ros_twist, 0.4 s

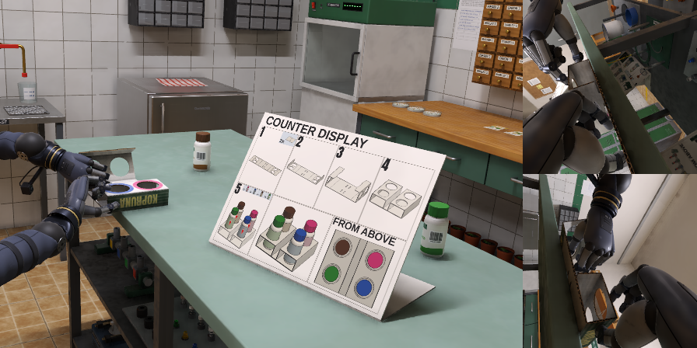R 487 -54 38, 95 29 -14, -14 77 62, 20, tips 14 23 124, 15 72 125, 6 43 74, -10 40 66, -21 39 59. L 526 82 12, 92 1 -40, -1 100 1, 20, tips 15 -23 124, 15 -71 125, 6 -43 74, -10 -40 66, -22 -39 59. Base. Camera 139 -1373 510, 47 83 -29, 88 -47 6

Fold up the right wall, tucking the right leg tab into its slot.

right_twist: {linear: {x: 0.000, y: -0.003, z: -0.013}, angular: {x: 0.00, y: 0.00, z: 0.00}}
right_gripper: {position: 0.017}
right_thumb: {thumb_x: 0.000, thumb_y: 0.000, thumb_z: 0.000}
right_index: {index_x: 0.000, index_y: -0.003, index_z: 0.001}
right_middle: {middle_x: 0.000, middle_y: 0.000, middle_z: 0.000}
right_ring: {ring_x: 0.000, ring_y: 0.000, ring_z: 0.000}
right_little: {little_x: 0.000, little_y: 0.000, little_z: 0.000}
left_twist: {linear: {x: 0.000, y: 0.000, z: 0.000}, angular: {x: 0.00, y: 0.00, z: 0.00}}
left_gripper: {position: 0.019}
left_thumb: {thumb_x: 0.000, thumb_y: 0.000, thumb_z: 0.000}
left_index: {index_x: 0.000, index_y: 0.000, index_z: 0.000}
left_middle: {middle_x: 0.000, middle_y: 0.000, middle_z: 0.000}
left_ring: {ring_x: 0.000, ring_y: 0.000, ring_z: 0.000}
left_little: {little_x: 0.000, little_y: 0.000, little_z: 0.000}
cmd_vel: {linear: {x: 0.000, y: 0.000}, angular: {z: 0.000}}
